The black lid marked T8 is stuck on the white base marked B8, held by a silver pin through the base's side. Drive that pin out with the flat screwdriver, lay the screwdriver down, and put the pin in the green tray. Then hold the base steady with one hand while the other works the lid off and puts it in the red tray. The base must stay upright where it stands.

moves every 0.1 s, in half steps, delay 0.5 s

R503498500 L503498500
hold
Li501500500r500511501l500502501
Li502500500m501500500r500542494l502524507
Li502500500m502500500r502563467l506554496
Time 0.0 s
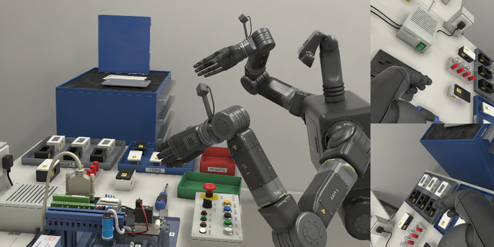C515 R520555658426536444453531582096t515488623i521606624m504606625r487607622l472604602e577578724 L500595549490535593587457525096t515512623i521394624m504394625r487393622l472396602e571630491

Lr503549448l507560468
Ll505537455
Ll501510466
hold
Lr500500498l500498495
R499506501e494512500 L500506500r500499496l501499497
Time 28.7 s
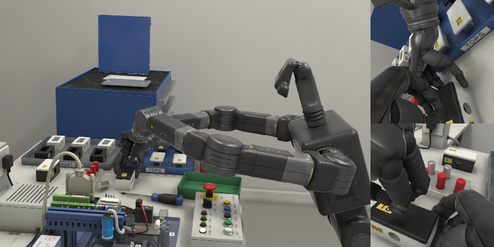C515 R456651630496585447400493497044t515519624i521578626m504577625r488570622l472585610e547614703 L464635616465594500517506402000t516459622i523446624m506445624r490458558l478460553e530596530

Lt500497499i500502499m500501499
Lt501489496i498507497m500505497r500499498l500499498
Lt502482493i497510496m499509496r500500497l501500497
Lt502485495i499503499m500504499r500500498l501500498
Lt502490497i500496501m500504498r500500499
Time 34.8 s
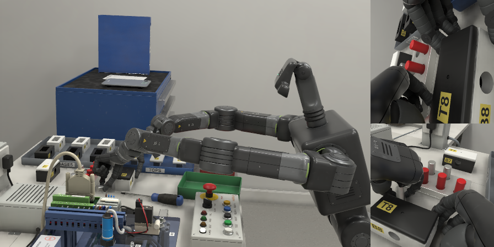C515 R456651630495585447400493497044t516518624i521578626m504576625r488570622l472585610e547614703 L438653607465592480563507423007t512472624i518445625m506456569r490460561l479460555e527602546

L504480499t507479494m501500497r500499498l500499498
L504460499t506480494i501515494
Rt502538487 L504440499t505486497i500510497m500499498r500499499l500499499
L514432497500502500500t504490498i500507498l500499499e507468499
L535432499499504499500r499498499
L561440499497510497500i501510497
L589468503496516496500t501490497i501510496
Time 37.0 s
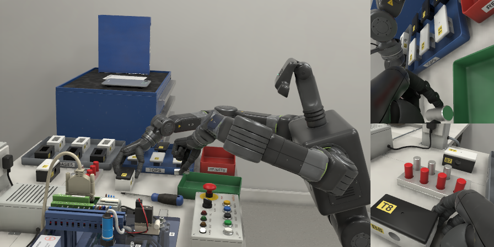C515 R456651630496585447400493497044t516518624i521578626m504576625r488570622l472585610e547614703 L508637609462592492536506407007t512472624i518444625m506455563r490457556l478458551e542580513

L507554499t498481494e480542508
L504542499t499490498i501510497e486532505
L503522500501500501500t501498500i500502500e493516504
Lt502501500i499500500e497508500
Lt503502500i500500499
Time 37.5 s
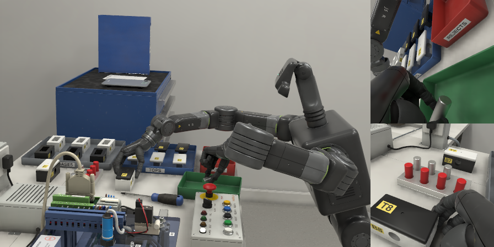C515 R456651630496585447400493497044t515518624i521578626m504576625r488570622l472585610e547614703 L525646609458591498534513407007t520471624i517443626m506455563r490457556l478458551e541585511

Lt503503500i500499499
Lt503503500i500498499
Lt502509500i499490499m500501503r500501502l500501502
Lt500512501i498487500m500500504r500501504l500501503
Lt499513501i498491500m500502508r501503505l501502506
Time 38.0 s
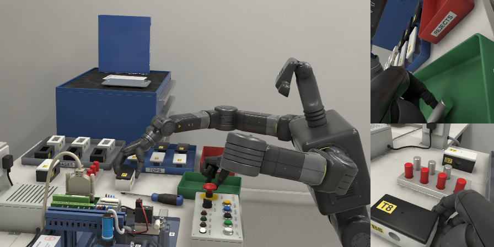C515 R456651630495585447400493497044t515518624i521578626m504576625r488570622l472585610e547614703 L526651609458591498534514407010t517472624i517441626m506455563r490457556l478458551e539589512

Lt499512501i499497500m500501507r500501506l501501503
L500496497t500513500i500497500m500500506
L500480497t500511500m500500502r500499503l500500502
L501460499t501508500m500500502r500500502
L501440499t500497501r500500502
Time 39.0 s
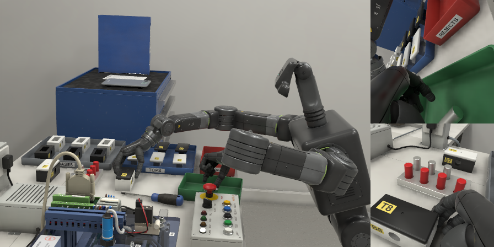C515 R456651630496585447400493497044t515518624i521578626m504576625r488570622l472585610e547614703 L526645609458591498534514407034t515491624i515425625m506457574r490459565l478460558e541585511

hold
hold
hold
hold
L500498503
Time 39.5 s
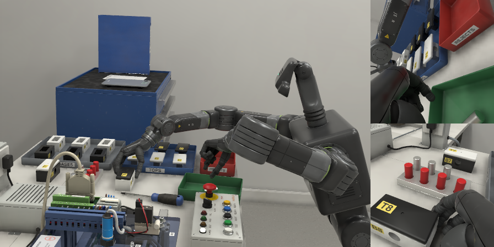C515 R456651630496585447400493497044t515518624i521578626m504576625r488570622l472585610e547614703 L526637609458591498534514407025t515481624i515425625m506457574r490459566l479461560e544579510

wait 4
Lt499506501i501493501m499499508
Lt499516502i503482502m499493528
Lt500525500i505478500m498467545
Lt500524497i505481498m501443539
Li504487497m501454521
Lt500508498i503492498m501472503
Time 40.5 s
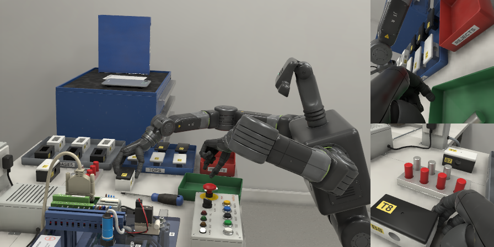C515 R456651630496585447400493497044t515518624i521578626m504576625r488570622l472585610e547614703 L525637610458591498534514407027t515482624i516423626m506457576r490459566l479461560e544579511

Lm501487500
Li501499500
Lm500496500
hold
hold
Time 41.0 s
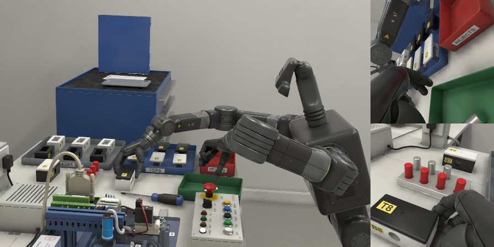C515 R456651630496585447400493497044t515518624i521578626m504576625r488570622l472585610e547614703 L525637610458591498534514407096t515511623i522395624m506402626r490459566l479461560e544579511

L489496500503494497500t500490501i500505501m500505500
L472492500506486492500t500484501i500510501m500511500
L453486501510478487500t500485501i500512501m500512500
L442484501513474485500t500494500i500511500m500512500
L435482502516470485500t500496500i500501500m500501500
L432482502516468485500t500489500i500503500m500504500r500500499l500500499e493504510
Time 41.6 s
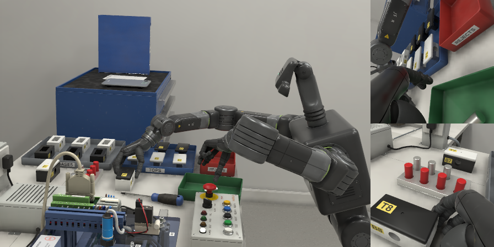C515 R456651630496585447400493497044t515518624i521578626m504576625r488570622l472585610e547614703 L525637610458591498534514407096t515512623i523395624m506394625r490459566l479461560e544579511

L432484502513468485500t500499500i500503500m500503500r500501500l501500500
L432484502513470485500t500494500m500505500l500500499
L431484501516470485500t500504500m500502500r500500501l500500501
L429486502516470485500
L429486502516468485500
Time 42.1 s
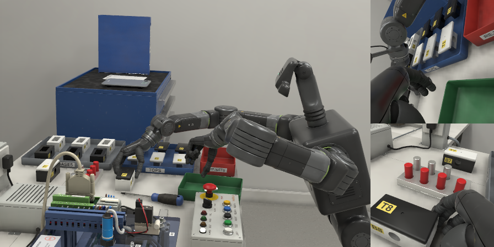C515 R456651630496585447400493497044t515518624i521578626m504576625r488570622l472585610e547614703 L512634610470595500555518418073t515495624i523408626m506407625r490459566l479461560e542581511

L426488502516468485500t500502500e484504529
L425488503516470485500
L424488502514470483500l500500499
L421492502514470483500
L419494503514470483500
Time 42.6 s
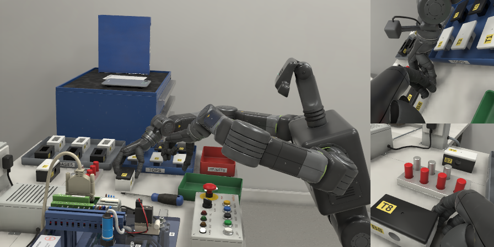C515 R456651630496585447400493497044t515518624i521578626m504576625r488570622l472585610e547614703 L494631611484598506577517438067t515493624i523412626m506412625r490460566l479461560e539584516

L417498503514470483500
L415502505514470486500e477522559
L422520506513474487500e478524561
L438536508510480490500
L465544507506488494500
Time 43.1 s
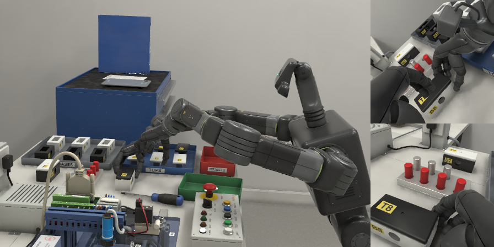C515 R456651630496585447400493497044t515518624i521578626m504576625r488570622l472585610e547614703 L474629612496599516592510463068t515494624i523412626m506412625r490460566l478461559e534587525

L489540506
L501522501
L504508501
hold
hold
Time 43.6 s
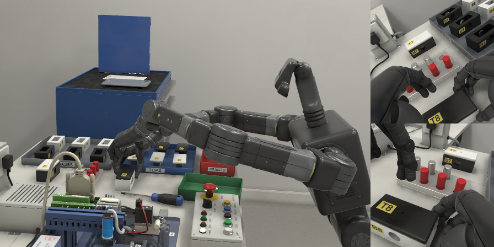C515 R456651630496585447400493497044t515518624i521578626m504576625r488570622l472585610e547614703 L455634614504596527599500485068t515494624i523412626m506412625r490460566l478461559e530593537

L503512500
L506524503
L504532504
L504528504
L503518503
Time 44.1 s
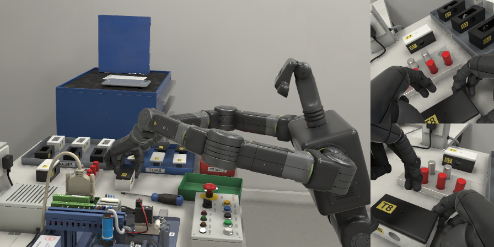C515 R456651630496585447400493497044t515518624i521578626m504576625r488570622l472585610e547614703 L455638615504596527599500486068t515494624i523412626m506412625r490460566l478461559e529594537

L503504500
hold
Lt500497500i500502500m500503500
Lt500495500i500504500m500505500
Lm500505500
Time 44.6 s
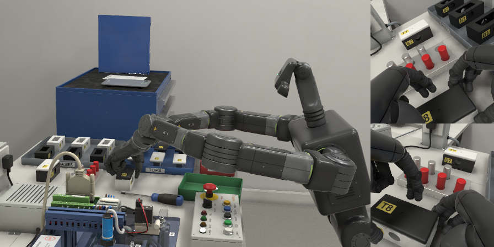C515 R456651630496585447400493497044t515518624i521578626m504576625r488570622l472585610e547614703 L455645616504596527599500486068t515494624i523412626m506412625r490460566l478461559e529598538

Lt500495500i500504500m500505500
Lt500496500i500504500m500505500
Lt500496500i500504500m500505500
Lt500496500i500504500m500505500
Lt500496500i501505500m500505500
Lt500496500i501505500m500499500
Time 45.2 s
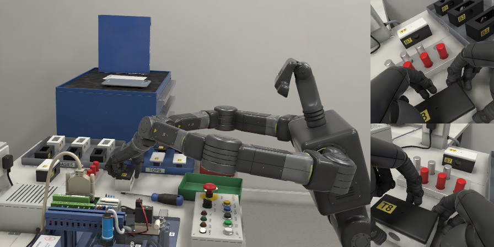C515 R456651630496585447400493497044t515518624i521578626m504576625r488570622l472585610e547614703 L455645616504596527599500486059t515490624i523416626m506417625r490460566l478461559e529598538

Lt500500499i500501500m500501500
Lt500493499i499503499m500505499r500500499
Lt501485498i499507499m500509498r500500497l501500497
Lt502480496i499510498m500510497
L503492500t501481497r500500497
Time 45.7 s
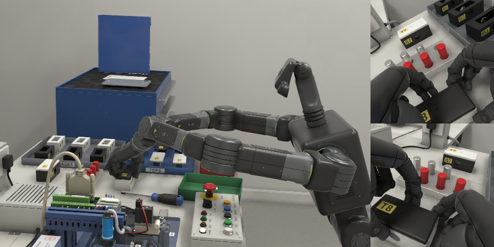C515 R456651630496585447400493497044t515518624i521578626m504576625r488570622l472585610e547614703 L455645616504596527599500486048t515485624i524422626m506422626r490460566l478461559e529598538

L501484499t501480496i499511498m500511497r500500497l501499497
L501476499r500500497
L504468499r500500497
L504464499r500500497l500500498e503482509
L503458497
L501458499499500501500
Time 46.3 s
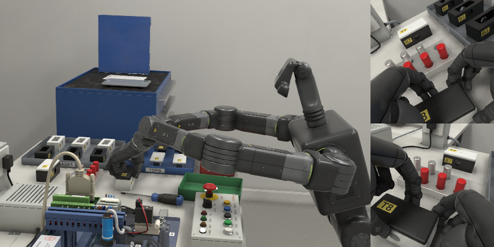C515 R456651630496585447400493497044t515518624i521578626m504576625r488570622l472585610e547614703 L455644616504596527599500486044t515482624i523423625m506424625r490460562l479461556e529597538

L501464499m500506498r500499498l500499499
L503476500t503481496i499512498m500503499l500499499
hold
Lr499499499l500499499
L501498499
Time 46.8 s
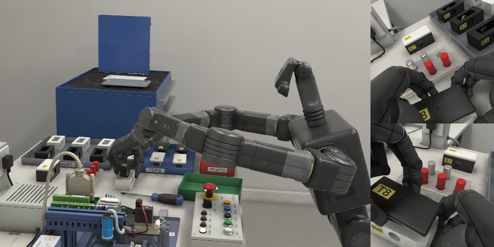C515 R456651630495585447400493497044t515518624i521578626m504576625r488570622l472585610e547614703 L455636616504596527599500486041t514481624i524422625m506429624r490460558l479460553e530593538

hold
Rt501520496i500487498m500492498 Lt504482496m500504499r500498499
Rt501500500i500499500m500499500
Rt500499500i500501500m500501500r500501500l500501500
Rt500499500i500502500m500502500r500502500
Rt500499500i500502500m500502500r500503500l501500501
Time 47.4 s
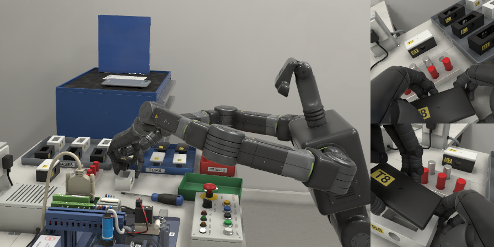C515 R456651630496585447400493497044t515518624i521578626m504576625r488570622l472585610e547614703 L455633616504596527599500486041t514481624i524422625m506428624r490458556l478458551e530592539

Rt500499500i500503500m500503500r500503500l501501500
Rt500491499i500507500m500508500r500513500l500507498
Rt500489500i500510500m500511501r500514500l500509497
Rt500492500i500506500m500508500r500513500l500508497
Ri500501500m500502500l499505498
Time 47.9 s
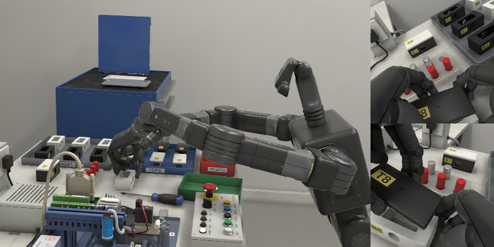C515 R456651630495585447400493497049t516515625i521580626m504579625r488572622l472586610e547614703 L455633616503596527599500486041t515481624i524422625m506428624r490457556l478458551e530592539

Rl499501500
Rl500499500
R503488500t499497500i500503500m500503500r500503500l501500500
R503472506l500501500
R503452511t500498500l499501500 Lt504482496i498514498
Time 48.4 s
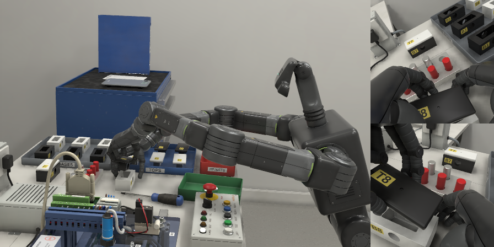C515 R456651630495585447400493497069t516505624i521589626m504589625r488588622l473594607e547614703 L455633616504596527599500486041t515481624i524422625m506428624r490457556l478458551e530592539

R505438517
R508432526500502503500 L514496500503500500500
R512428538499506504500 L534496506506504503500
R516434551500510506500 L562494512510506504500
R519442557498510507500 L589494520516510504500e512494446
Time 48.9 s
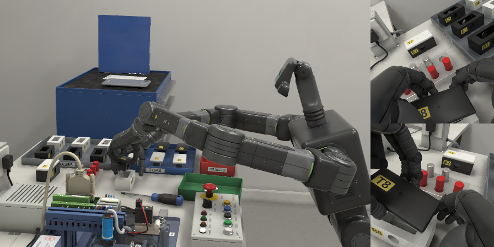C515 R456646631495585447400493497074t515502624i521591626m504591625r488592622l472594607e547612704 L455633616504596527599500486041t515481624i524422625m506428624r490457556l478458551e530592539

R518458553498510507500 L601494527518510504500e513492451
R514472543499508504500 L604494535517510503500e510496465
R510482527500506503500 L600494545514508503500e506494486
L597496551511506500500e501494501
L594496556510504499500e497494517
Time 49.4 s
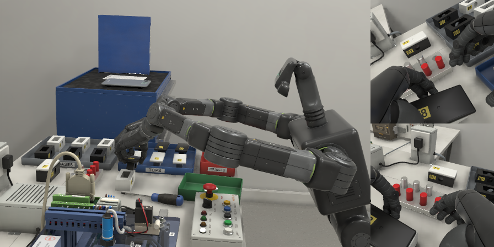C515 R459630642489584447401489503074t515502624i521591626m504591625r488592622l472593608e553606711 L466633619502595533598504482041t516481624i524422625m506428624r490457556l478458551e531591531

L591494559509502497500e494492531
L590494563507502496500e492490544
L590496566506500494500e492488552
L587496566504496493500e492490564
L587496569503494492500e495486575
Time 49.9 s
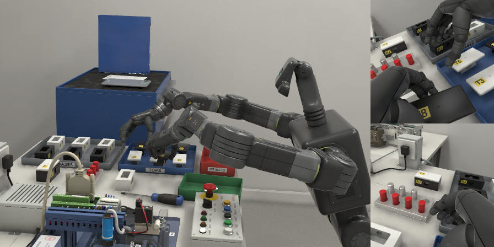C515 R460626648484584447401486507074t515502624i521591626m504591625r488592622l472593608e557605716 L491632631503590544597508477041t516481624i524422625m506428624r490457556l478458551e533588527

L584496572500492492500e499482582
L583496573499490490500e503484592
L583494573497486489500e511480601
L583498570495482486500e518482605
L576506563495482486500e521488599
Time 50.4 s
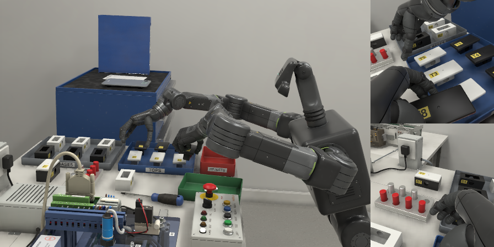C515 R460626648485584447401486507074t515502624i521591626m504591625r488592622l472593608e557605716 L513631648506588548598505479041t516481624i524422625m506428624r490457556l478458551e532585541

L560528547494486489500
L538546527496490493500t502482497m500503500
L517556512e490552532
L504554501500498497500e480566514
L503548497e480570508
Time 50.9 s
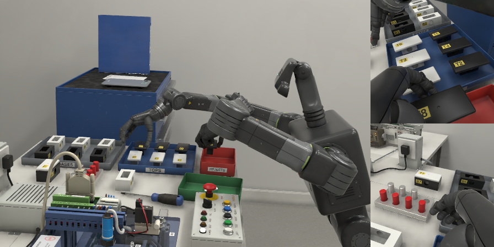C515 R460626648485583447401486507074t515502624i521591626m504591625r488592622l472593608e557605715 L534632667509588546599494492041t516481624i524422625m506428624r490457556l478458551e535580566

L503532497t501491498i499507499m500502499e487550504
L504514499t501500500i500501500m500500499e494526503
Lt500501500i500499500m500499500e499510501
Lt500501500i500498500m500498500
Lt500502500i500498500m500497500
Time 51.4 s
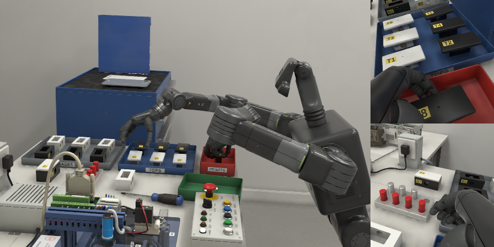C515 R460627648485584447401487507074t515502624i521591626m504591625r488592622l472593608e556605715 L538645671511589544599489497041t515480624i524422625m506428625r490457556l478458551e533591574

Lt500502500i500497500m500497500
Lt500508500i500492500m500489500r500502504l500501503
Lt500508500i500494500
Li500498500r500502507l501502506
Li500502500
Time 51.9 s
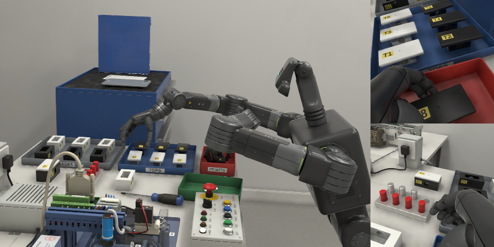C515 R460626648485583447401486507074t515502624i521591626m504591625r488592622l472593608e557605715 L539647671511589545599489497045t515483624i524419625m506426625r490457556l478458551e533595574

Lr500500504l500500503
Lr500500503l500500502
Lr500500503
Lr500500503
Ll500500501
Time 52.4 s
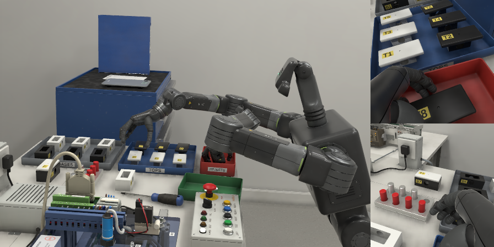C515 R460626648485584447401486507074t515502624i521591626m504591625r488592622l472593608e557605715 L539647671511589545599489497062t515491624i524414625m506415625r490460563l479461557e533595574

hold
hold
hold
hold
hold
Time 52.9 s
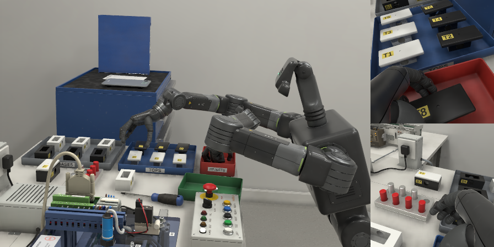C515 R460626648485584447401486507074t515502624i521591626m504591625r488592622l472593608e557605715 L539647671511589544599489497062t515492624i524415625m506415625r490460567l478461559e533595574

Lr500501499
hold
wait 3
L501474499r500499500
L500448497
R501496496 L500418494e510456493
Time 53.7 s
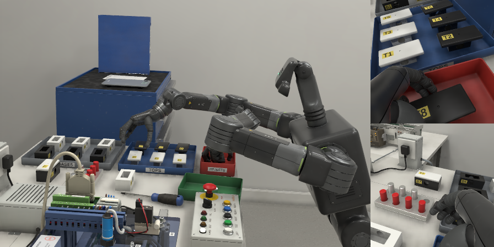C515 R460626648485584447401486507074t515502624i521591626m504591625r488592622l472593608e557605715 L539647671511589544599489497062t515492624i524415625m506415625r490460566l478461559e533595574

L500400492e519428485
Re497500497 L499394487e529410478
L499400484e537402472
L499422484e534422475
L499442487e523454486
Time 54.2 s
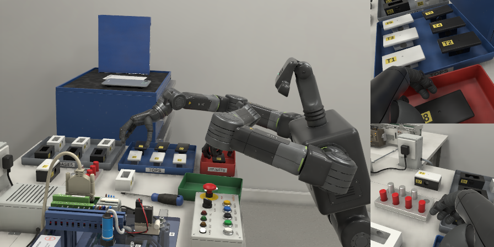C515 R460626648485583447401486507074t515502624i521591626m504591625r488592622l472593608e556605715 L538639670511589544599489497062t515492624i524415625m506415625r490460566l478461559e534590573

L499468493e510482496
Le501496499
hold
L503498497
hold
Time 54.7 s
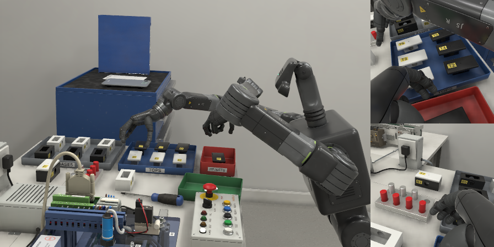C515 R460626648485583447401486507074t515502624i521591626m504591625r488592622l472593608e556605715 L538617668511589545599490497062t515492624i524415625m506415625r490460566l478461559e541570568

hold
hold
hold
hold
hold
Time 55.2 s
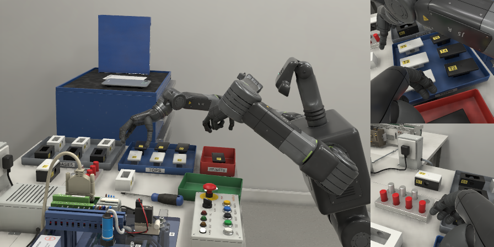C515 R460626648485583447401486507074t515502624i521591626m504591625r488592622l472593608e556604715 L538616667511589545599489497062t515492624i524415625m506415625r490460566l478461559e542569567

hold
hold
hold
hold
hold
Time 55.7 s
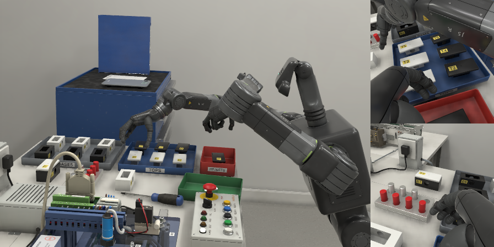C515 R460626648485584447401486507074t515502624i521591626m504591625r488592622l472593608e556604715 L538616667511589545599489497062t515492624i524415625m506415625r490460566l478461559e542569567

hold
hold
hold
hold
hold
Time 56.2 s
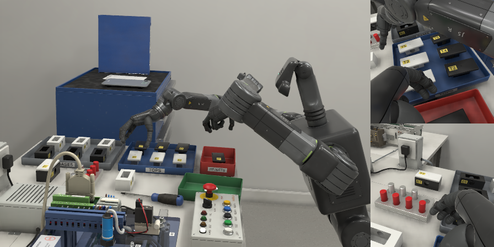C515 R460626648485584447401486507074t515502624i521591626m504591625r488592622l472593608e556604715 L538616667511589545599489497062t515492624i524415625m506415625r490460566l478461559e542569567

done
